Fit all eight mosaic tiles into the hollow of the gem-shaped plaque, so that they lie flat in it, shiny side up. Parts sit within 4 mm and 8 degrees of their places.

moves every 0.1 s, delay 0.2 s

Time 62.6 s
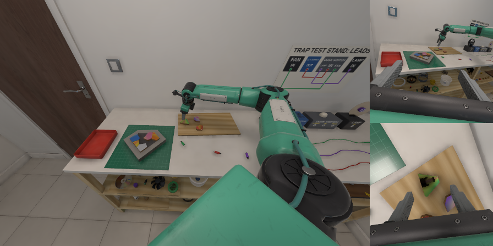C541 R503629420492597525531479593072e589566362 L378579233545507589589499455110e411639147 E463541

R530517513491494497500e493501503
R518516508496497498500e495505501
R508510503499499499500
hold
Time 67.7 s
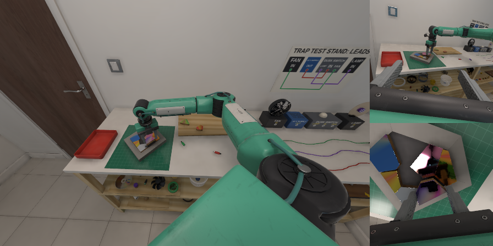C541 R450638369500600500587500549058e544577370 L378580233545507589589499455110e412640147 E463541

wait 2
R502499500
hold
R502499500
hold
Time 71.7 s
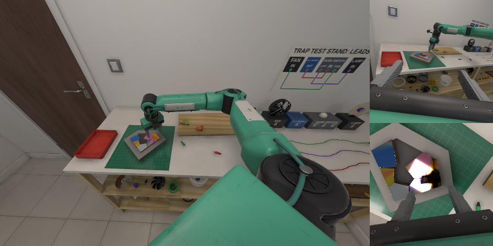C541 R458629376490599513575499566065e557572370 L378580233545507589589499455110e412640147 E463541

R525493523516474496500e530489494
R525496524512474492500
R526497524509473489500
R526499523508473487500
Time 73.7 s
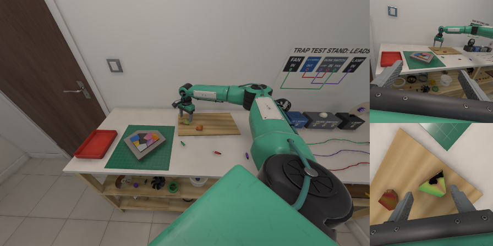C541 R502639419500600500424500564073e577566367 L378580233545507589589499455110e411640147 E463541

hold
hold
R500499498
hold
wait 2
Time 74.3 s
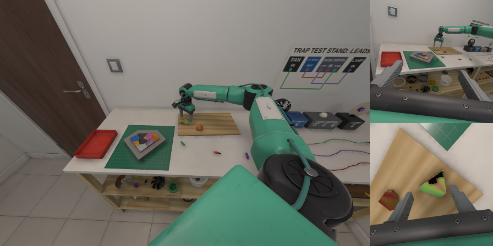C541 R502639419500600500424500565073e577566367 L378580233545507589589499455110e411640147 E463541

R501505499
R501511499
R501513500
R501512500
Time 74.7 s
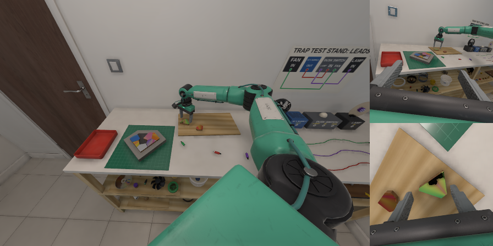C541 R502641419500600500424500565073e577567367 L378580233545507589589499455110e411640147 E463541

R502509499
R501506499
hold
hold
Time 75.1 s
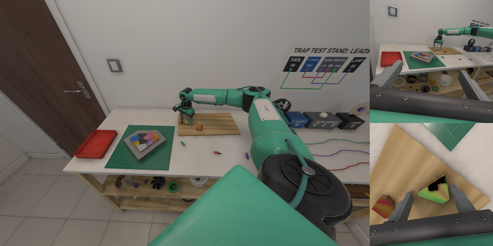C541 R502646419500600500424500565073e576569367 L378580233545507589589499455110e411640147 E463541

R501499500500500500475
hold
hold
hold
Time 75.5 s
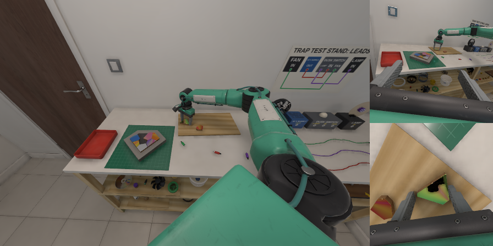C541 R502647419500600500424500565059e576569367 L378580233545507589589499455110e411640147 E463541

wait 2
R498486497501505500500
R494473496503510502500
R485468492509518505500
R477472487513525508500
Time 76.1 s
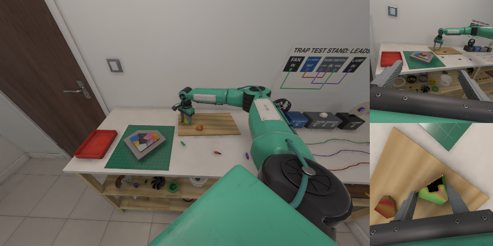C541 R501643419500600501427499569058e577568367 L378580233545507589589499455110e411640147 E463541

R472477485515528511500
R472482486514528513500
R473486487511528516500e500499500
R474489486507529517500e497500501
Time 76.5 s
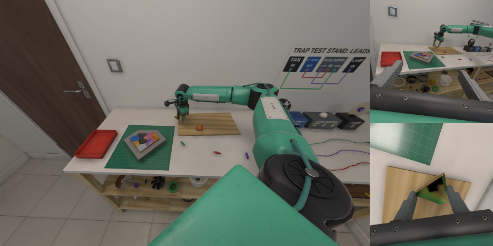C541 R491632414491597523459475588058e581565366 L378580233545507589589499455110e411640147 E463541

R474491486502530517500
R473493486497531517500
R473496486494531516500
R473497486492531515500
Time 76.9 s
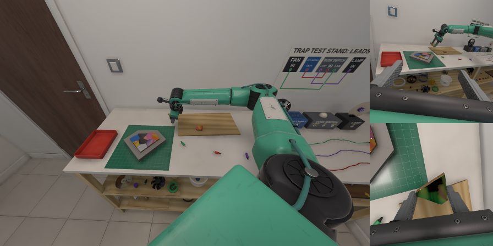C541 R479628408481591537509464593058e580565366 L378580233545507589589499455110e411640147 E463541

R474497487492530515500
R475497486491531515500e479505505
R474498486491531515500
R473499486491531514500
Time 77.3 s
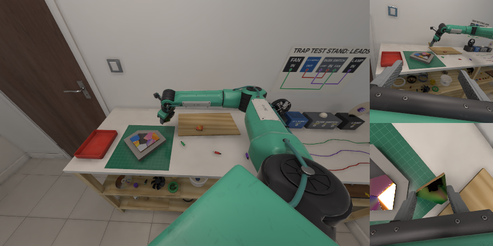C541 R467626402477590536558483580058e573569368 L378580233545507589589499455110e411640147 E463541

R474500486489531513500
R474502486487530511500
R473503487485530506500
R473505486482529502500
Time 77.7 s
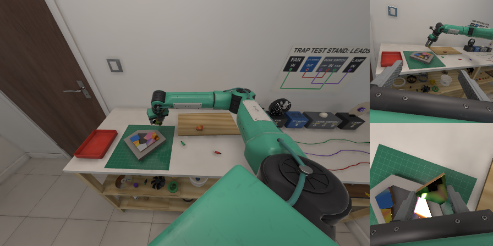C541 R455626396475591533590509544058e563572370 L378579233545507589589499455110e411639147 E463541

R472507485481529498500
R473509486482528494500
R473512486484525492500
R474514486487523492500
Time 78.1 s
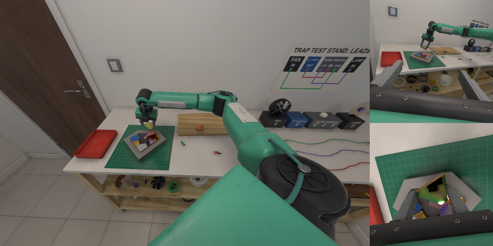C541 R442629390487598516599514496058e545576370 L378579233545507589589499455110e411639147 E463541

R481515489492517495500
R490516494497511498500
R498510498499506499500
hold
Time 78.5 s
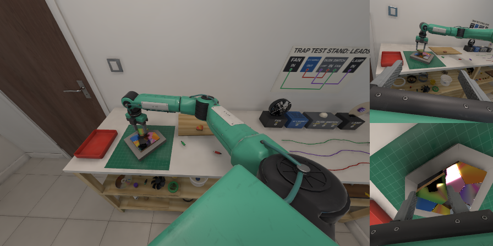C541 R433636384499600501594501465058e526579367 L378579233545507589589499455110e412639147 E463541

hold
R500499499
hold
R501500500
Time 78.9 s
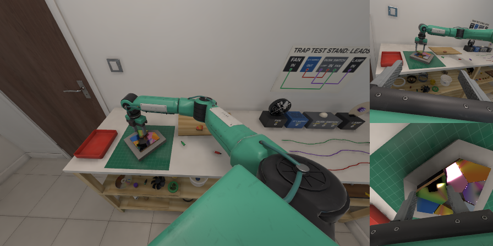C541 R432638384500600500592500461058e523581366 L378579233545507589589499455110e411640147 E463541

R501501500
R501502500
R501504500
R501504500
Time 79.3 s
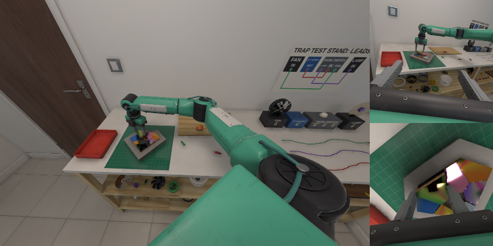C541 R431639384500600500592500461058e523581366 L378579233545507589589499455110e411640147 E463541

R501504500
R502504500
R502504499
R501503500
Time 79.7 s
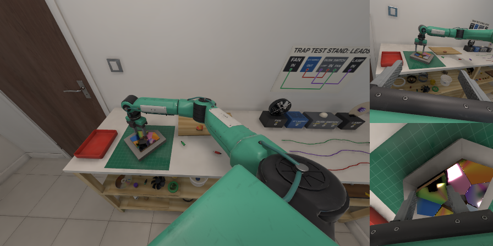C541 R431641384500600500592500461058e523582366 L378579233545507589589499455110e411640147 E463541

R501501501
R502501500
hold
R501500500
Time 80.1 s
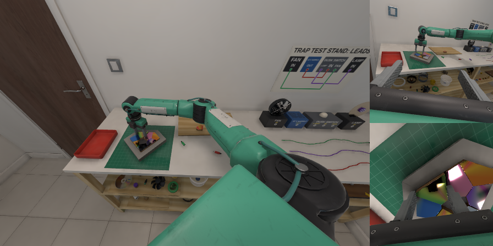C541 R431642385500600500592500461058e523582365 L378579233545507589589499455110e411640147 E463541

R501500500
hold
hold
R501500500500500501514
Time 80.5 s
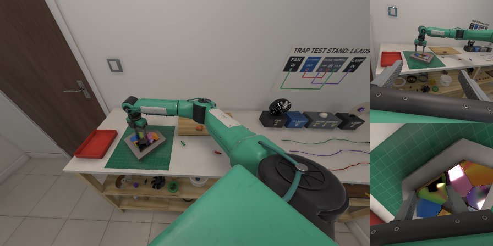C541 R431642385500600500592500461058e523583365 L378579233545507589589499455110e411640147 E463541

R501499500500500501507
R501499500500500500500
hold
hold
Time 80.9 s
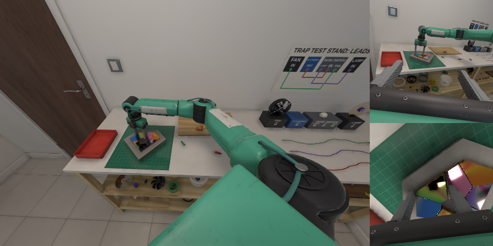C541 R431642385500600500592500461065e523583365 L378579233545507589589499455110e411640147 E463541

hold
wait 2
R502492499
R503483500e501490502
R508476501501497501500e507485505
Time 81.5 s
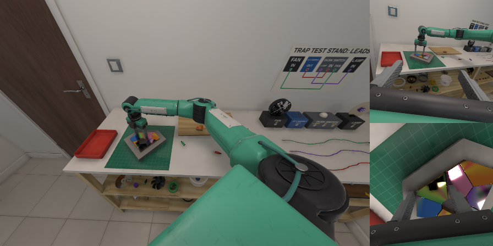C541 R431642385500600500592500461065e523583365 L378579233545507589589499455110e411640147 E463541

R516474503503493503500e520488507
R530477507509487507500
R542480509514481510500
R547484510518479509500
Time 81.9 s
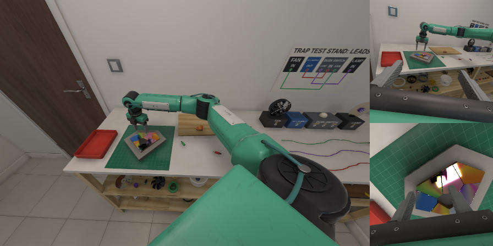C541 R435634385498600502594503466065e528578368 L378580233545507589589499455110e412640147 E463541

R546488509520477507495
R544491508519475502500
R544493509516475496500
R546496510513474491500
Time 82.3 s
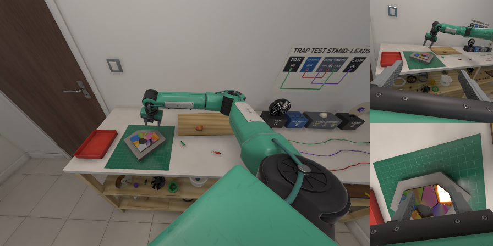C541 R453626390480595525598520501060e557575370 L378580233545507589589499455110e411640147 E463541

R547498510510473487500
R547499509508472485500e535486490
R546499509507472485500
R547501509506473485500
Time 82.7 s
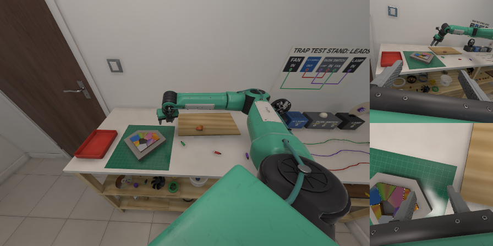C541 R474625394478591536590505543060e578571366 L378580233545507589589499455110e411640147 E463541

R547502509505473484500
R546504509499473484500
R545507510493474484500
R545510510488475485500
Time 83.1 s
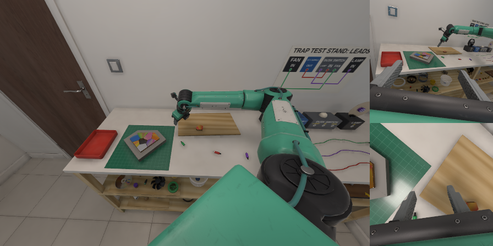C541 R494625399484592537562481576060e594566360 L378580233545507589589499455110e411640147 E463541

R543512509484477487500
R542515508483480490500
R539517507485482494500
R528519505491487497500
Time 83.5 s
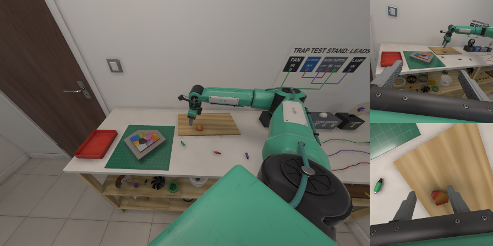C541 R514630404495599516524486596060e601565356 L378580233545507589589499455110e411640147 E463541

R516519502496492498500
R506511500499496499500
hold
hold
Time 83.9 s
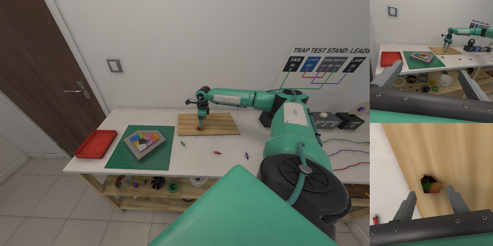C541 R526639406500600500504500600060e602567355 L378580233545507589589499455110e411640147 E463541

hold
hold
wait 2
R499499499
hold
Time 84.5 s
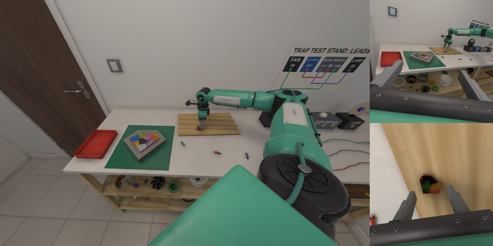C541 R526639406500600500503500600060e602567355 L378580233545507589589499455110e411640147 E463541

hold
hold
R500505499e497499502
R500511499e497499502
R500512499
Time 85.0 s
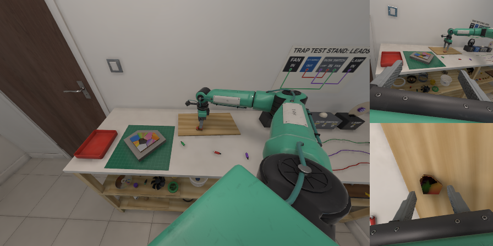C541 R526639406500600500503500600060e602567355 L378580233545507589589499455110e411640147 E463541

R500512499
R500509499
R500506499
hold
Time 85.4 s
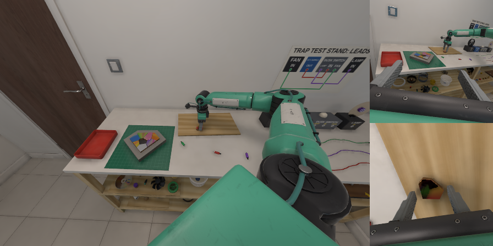C541 R526645406500600500503500600060e601567356 L378580233545507589589499455110e411640147 E463541

R501500499
R501500499500500500475
hold
R500499500
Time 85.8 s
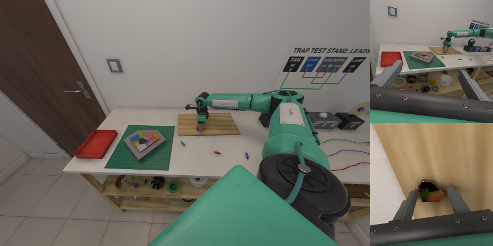C541 R526647406500600500503500600060e601568356 L378580233545507589589499455110e411640147 E463541

hold
R500499499
hold
hold
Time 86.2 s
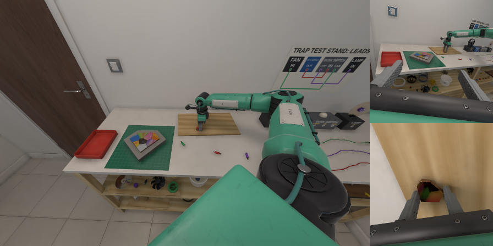C541 R526647406500600499503501600046e601568356 L378580233545507589589499455110e411640147 E463541

R497485498501502500500
R492472496503504501500
R479468491510507503500
R465470485516511505500
R457473482518513508500
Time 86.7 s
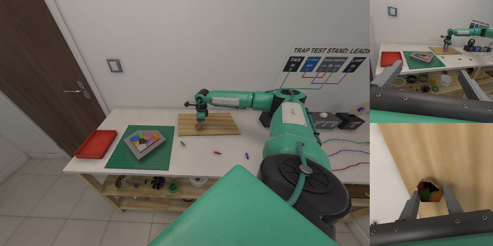C541 R523639405499600504507496600046e602567356 L378580233545507589589499455110e411640147 E463541

R455479481518514511500
R454485481513516513500
R450488480506517514500e476502514
R449492480500518514500e467502517
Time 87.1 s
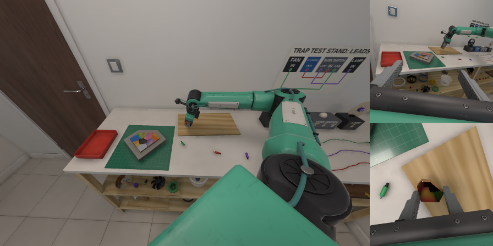C541 R504629397489594531530473592046e600566357 L378580233545507589589499455110e411640147 E463541

R448495479496519513500
R448497478494519512500
R448498479493518511500
R449501479489518507500
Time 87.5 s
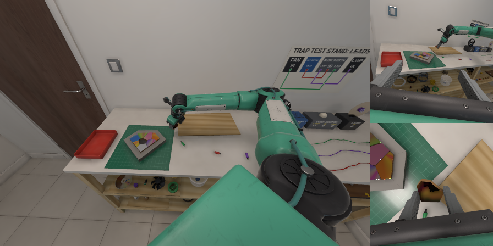C541 R481626388480592535559483579046e587568363 L378580233545507589589499455110e411640147 E463541

R451505480485518503500e444508512
R452509481483516497500e438505510
R456511482481513492500
R459512482483512490500
